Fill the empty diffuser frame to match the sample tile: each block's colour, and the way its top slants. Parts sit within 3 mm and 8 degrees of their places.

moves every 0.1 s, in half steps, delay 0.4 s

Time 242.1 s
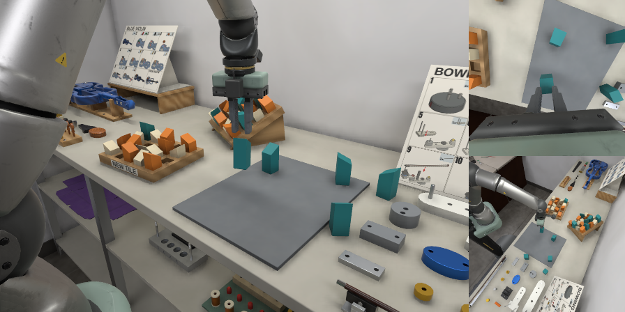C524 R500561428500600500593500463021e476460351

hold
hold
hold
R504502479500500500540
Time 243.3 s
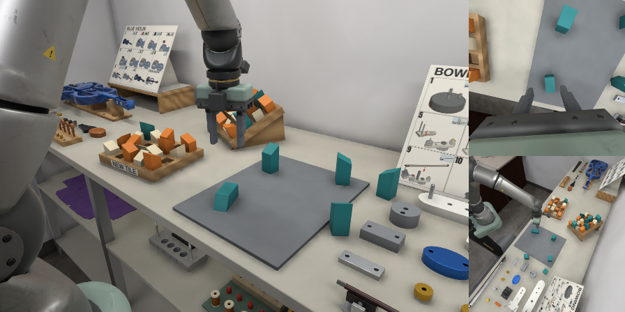C524 R494569419500600500592500461054e471457349

R500538493
R499518497
hold
hold
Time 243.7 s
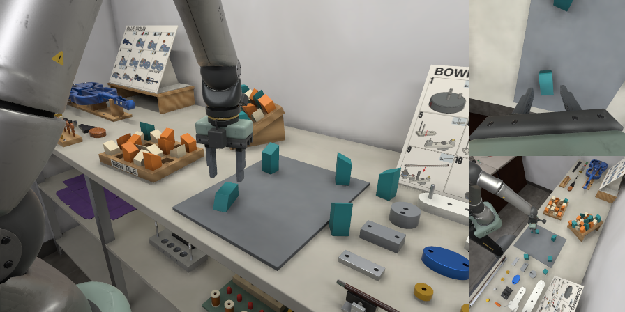C524 R493585412500600500593500462054e475460351

R499516502
R498532503
R499534502
R500526500
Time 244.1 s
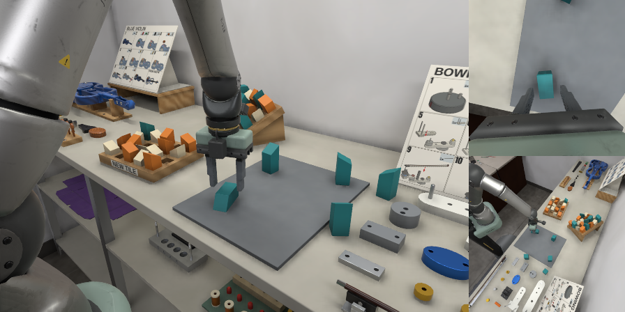C524 R493588411500600500593500462054e476462353

R498516499
hold
hold
hold
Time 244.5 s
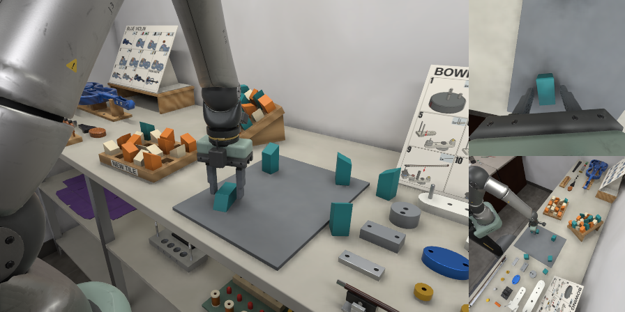C524 R493594412500600500593500462054e478464357

R502500501500500500460
R500500500500500500460
R500500500500500500460
R500498500500500500490
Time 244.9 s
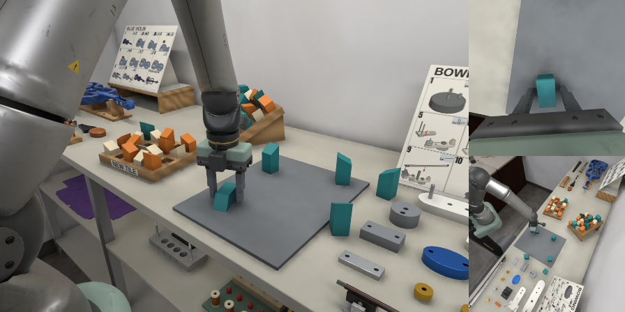C524 R493596412500600500593500462054e478465358

R500498500500500500490
R500488500500504500490
R501478503500510500500
R503480507500520500500
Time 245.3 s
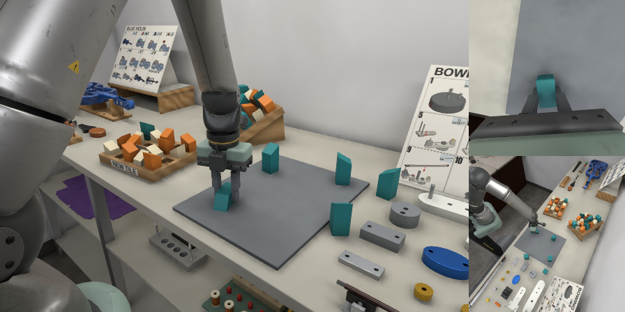C524 R493596412500600500593500462031e478465358

R505488510500528500500
R508492514500534500500
R507492516500536500500
R508496517500536500500
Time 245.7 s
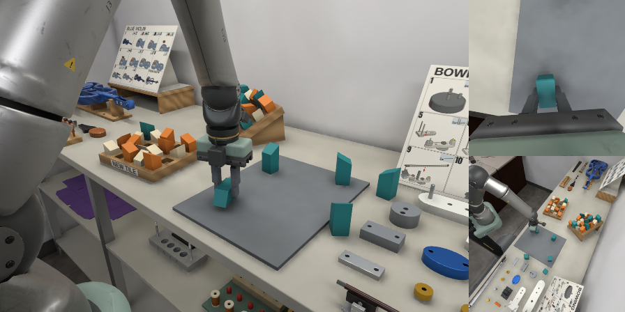C524 R493592412500600500590500457031e477464357

R508496517500534500500
R508498517500534500500
R507498516500536500500
R508498517500536500500
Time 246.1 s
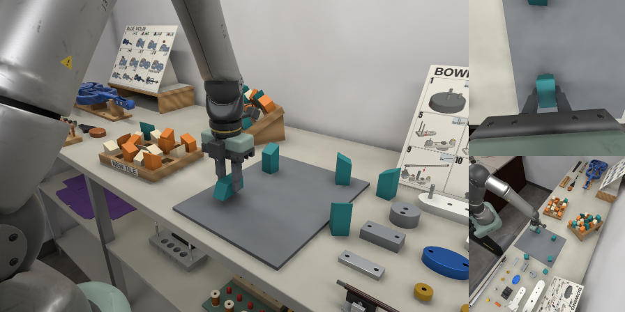C524 R494591415500600500576500435031e475464358

R508498517500536500500
R508500517500536500500
R508500517500534500500
R508500517500534500500
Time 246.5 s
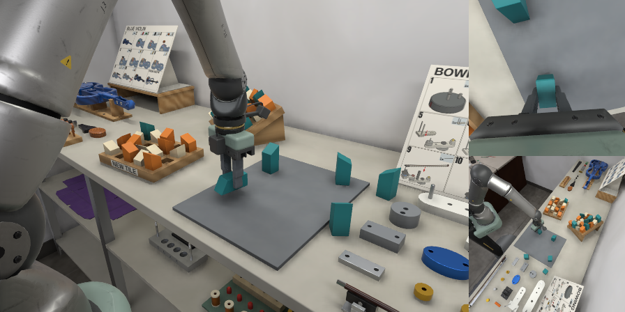C524 R496590419500600500556500417031e473465361

R508500517501536498500e498508511
R506500518501536498500
R508502517500536500500
R508502517500536500500
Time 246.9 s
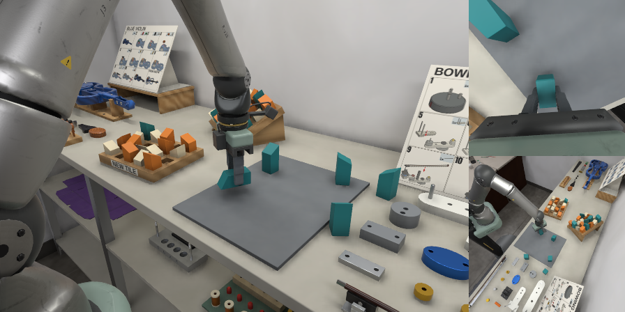C524 R498590422500600500531500405031e472467364

R507502516500534500500
R508502517500534500500
R508504517500536500500
R508504517500536500500
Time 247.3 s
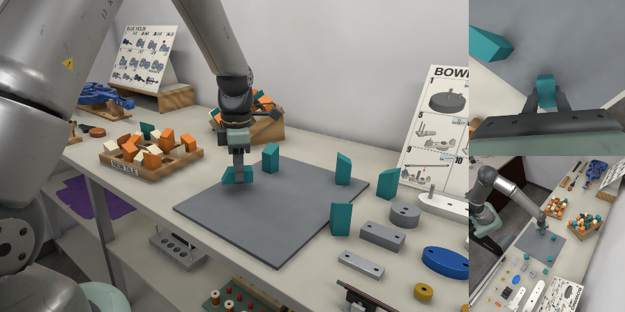C524 R500590426500600500504500400031e471469367

R507504516501536498500
R507506516501534498500
R508508514500534500500
R505508510500528500500
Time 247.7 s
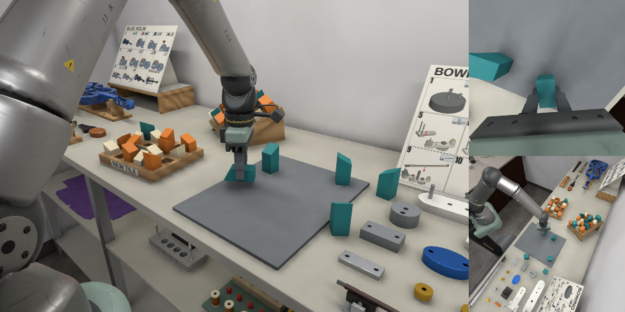C524 R502591430500600500476500403031e469472371

R503510507500520500500
R501514503500512500500
R502518501
hold
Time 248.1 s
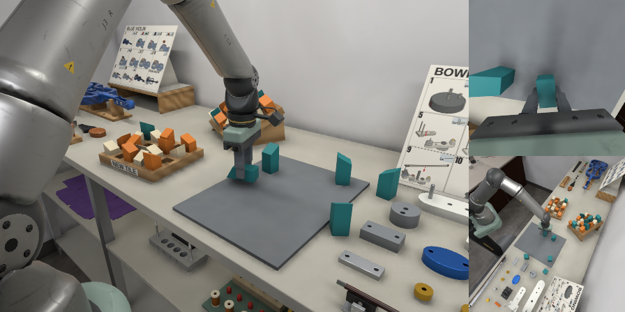C524 R503592433500600500452500412031e468475374

hold
R498500499
hold
R500500500500500500519
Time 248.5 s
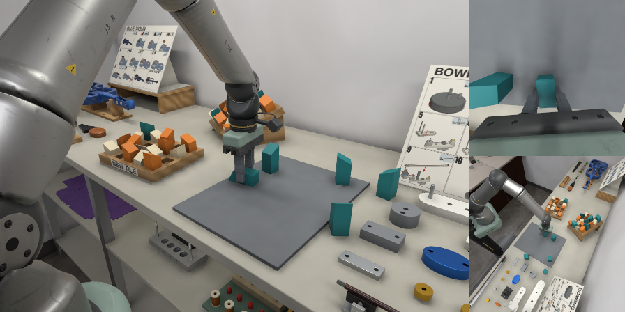C524 R504596434500600500446500416031e468477376

hold
hold
hold
R500496500
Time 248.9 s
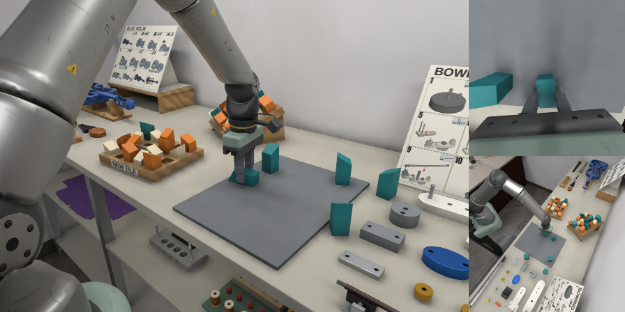C524 R504596434500600500446500416036e468477376

R500478500
R503454499500498500500
R514432499500494500500
R532424498500488500500
R557432495500486500500
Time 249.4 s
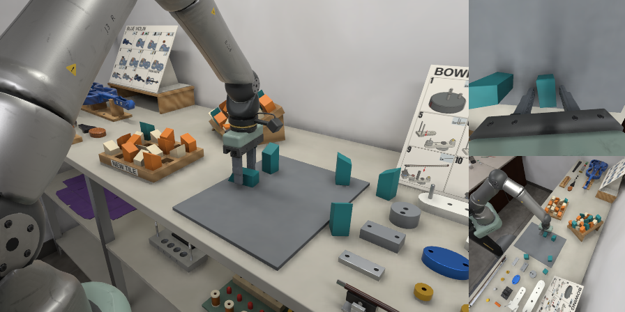C524 R504595434500600500446500416050e468477376

R579446494500486500504e540498480
R591464492500486500500
R598476492500486500500
R598486492500484500500
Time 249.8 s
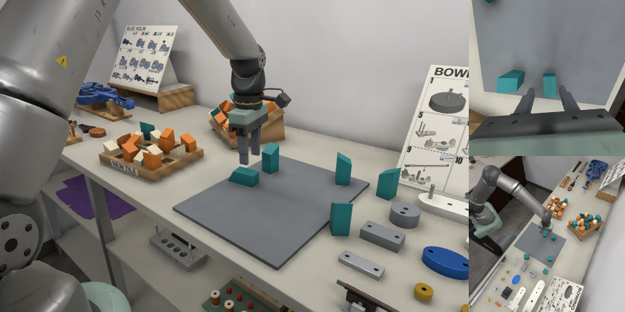C524 R509580433500600500451500413050e467471371

R600494493500484500500
R600502493500486500500
R597508494500486500500
R593516493500486500500
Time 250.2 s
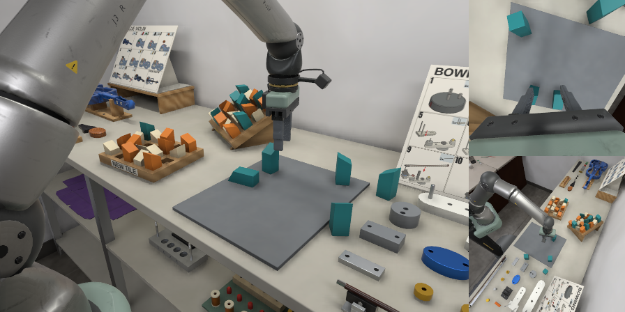C524 R529572432500600500461500408054e477473368

R586520494500486500500
R564522495501490498500
R540518496501494498500
R516510500
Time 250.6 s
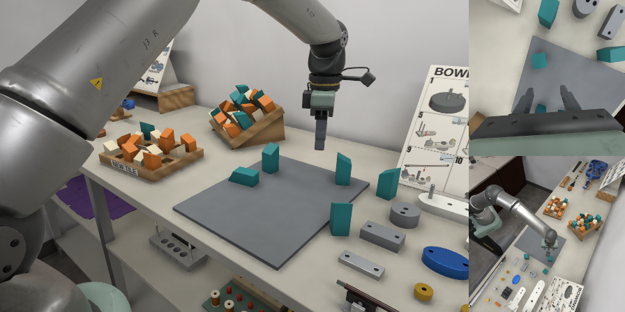C524 R551573430500600500472500404054e490482369

hold
R500500500
hold
R500502500
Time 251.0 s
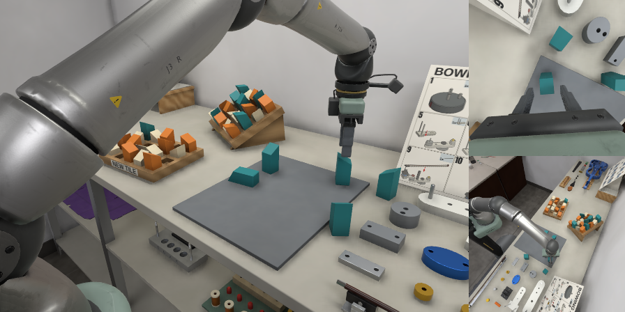C524 R563577429500600500478500402054e499493370

R498518499
R498536499
R498540499
R498532499
R500518500
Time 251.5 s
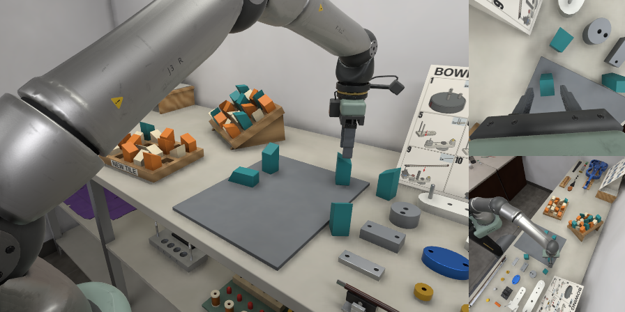C524 R563578429500600500478500402054e499493370

hold
hold
hold
R500500500500502500460
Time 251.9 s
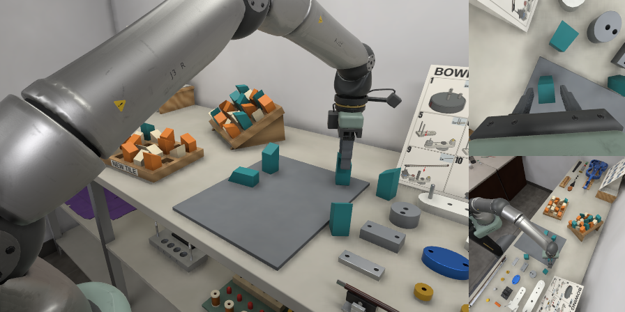C524 R563585429500600500478500402054e500496371

R500500500500502500460
R500500500500500500460
R500500500500500500469
hold
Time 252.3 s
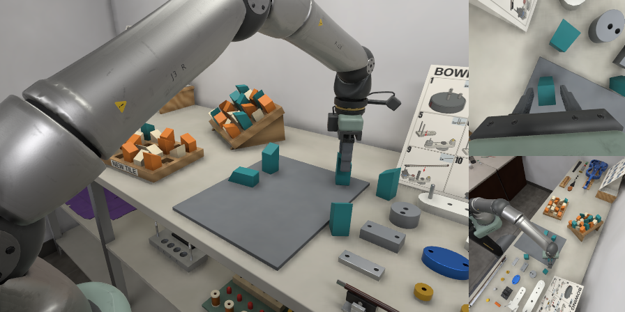C524 R563586429500600500478500402054e500496371

hold
R499486502500498500500
R496462502500494500500
R481438505500486500500
R456426511500478500500
R430430518500474500500
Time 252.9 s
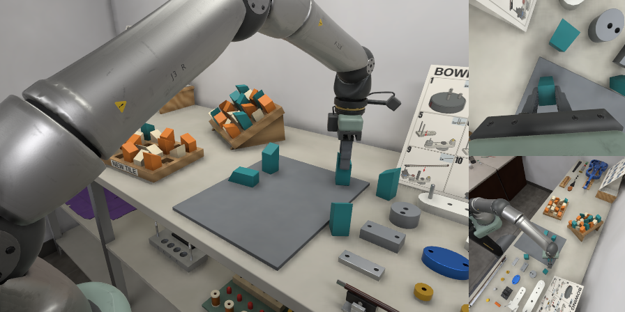C524 R563586429500600500477500403031e500496371

R414444522499472502500e456444487
R407456523499472502500
R402466527500472500500
R396474528500472500500
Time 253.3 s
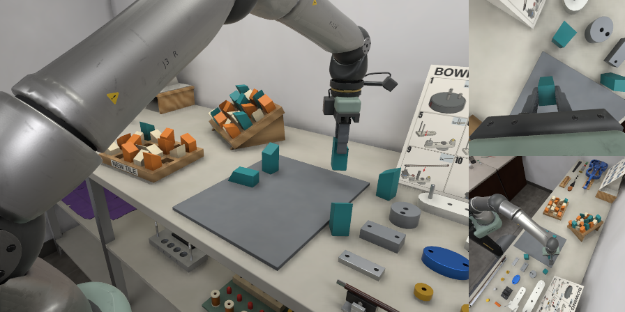C524 R558574430500600500488500401031e496489370

R399480527499472502500
R400482526499472502500
R397486526500472500500
R395490527500472500500
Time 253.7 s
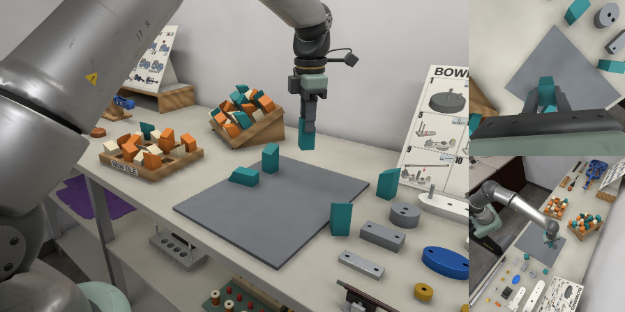C524 R538564435500600500509500400031e485477367

R396494528500472500500
R398496529500472500500
R395498527499472502500
R395498527499472502500
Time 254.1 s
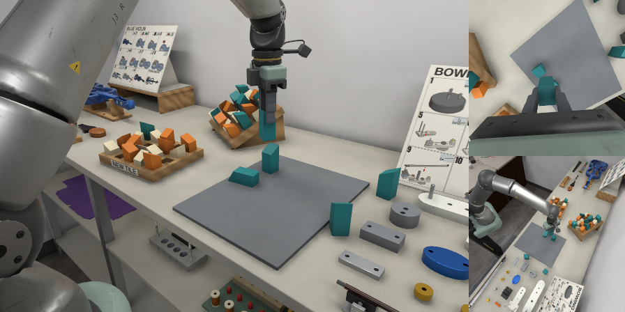C524 R515560441500600500530500405031e475470367

R397502526500472500500e471498508
R396506528500472500500
R396508528500472500500
R399510527500472500500
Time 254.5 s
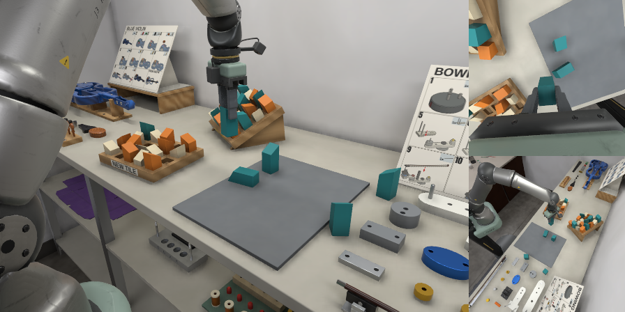C524 R492559448500600500550500414031e466467368

R403514525502472501500
R419518521502478501500
R444518515500484500500
R469512509500490500500
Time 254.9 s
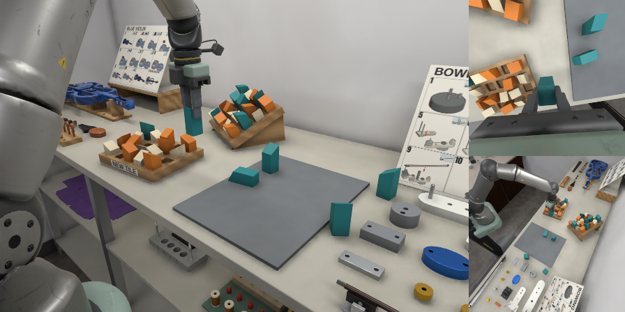C524 R469560454500600500568500427031e458468370

hold
R498500499
hold
hold
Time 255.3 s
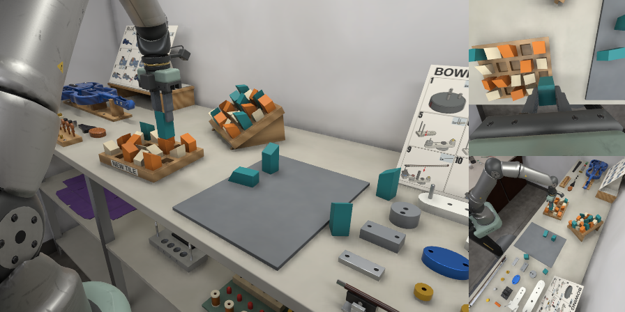C524 R451563459500600500580500439031e452471375

R500522500
R499544502
R499558502500502500500
R500560500
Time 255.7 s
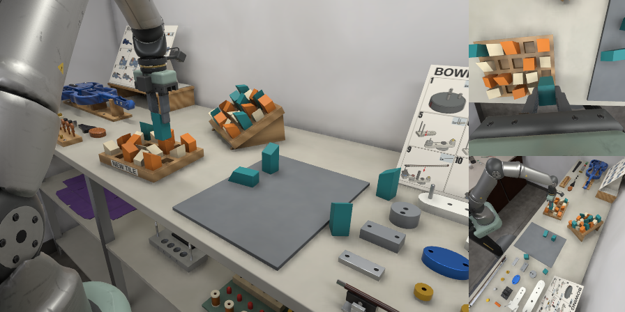C524 R450564459500600500581500441031e452471375

R500550500
R500536500
R500526500
R500520500
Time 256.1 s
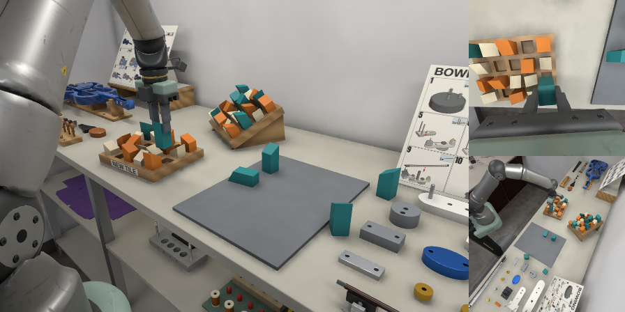C524 R450572459500600500580500440031e452474378

R498518499
R498516499
R500510500
hold
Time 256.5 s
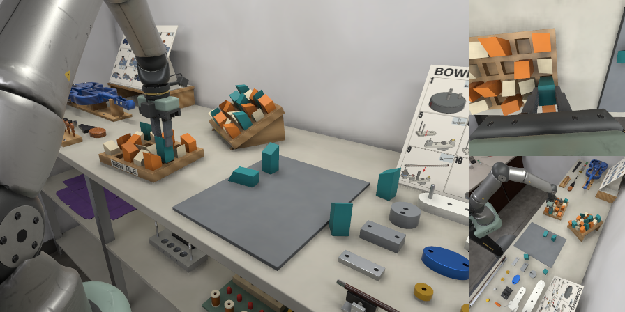C524 R450581459500600500580500440031e452477381

hold
R500500500500500500519
hold
hold
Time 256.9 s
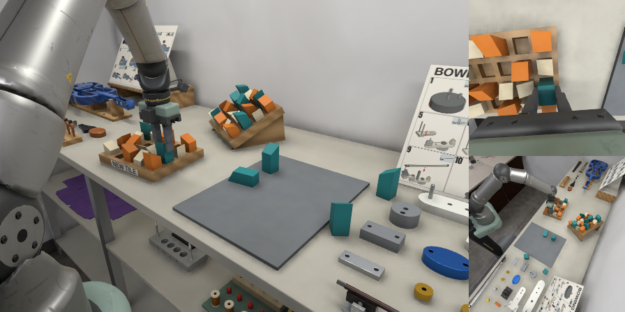C524 R449584459500600500580500440031e452478382

hold
R500496500
R500476500
R501454498e505482484
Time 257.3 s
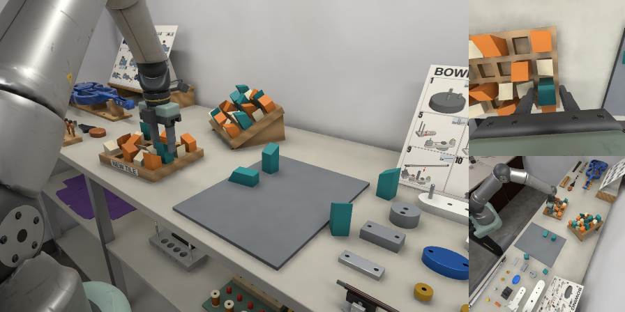C524 R449584459500600500580500440050e452478382

R507446497500498500500e510480480
R519450495498494499500
R546464486498486499500
R573476476500478500504
R593486470500474500500
